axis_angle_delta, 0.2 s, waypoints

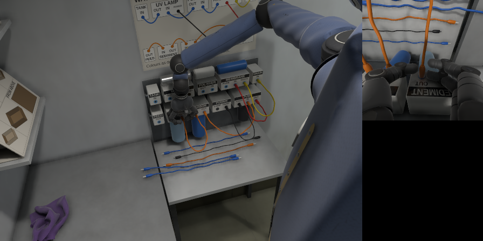R 738 -627 931, 13 -16 -98, 80 60 0, 18, tips 0 -21 159, 15 20 160, -15 19 160. Base. Camera 152 473 1883, 38 -70 -61, -91 -41 -9

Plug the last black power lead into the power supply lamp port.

position: -0.5 0.6 1.3; gripper: 1.7; thumb: 0.0 0.1 0.0; index: 0.0 -0.1 0.0; middle: 0.0 0.1 0.0
base: 0.0 0.0 0.0
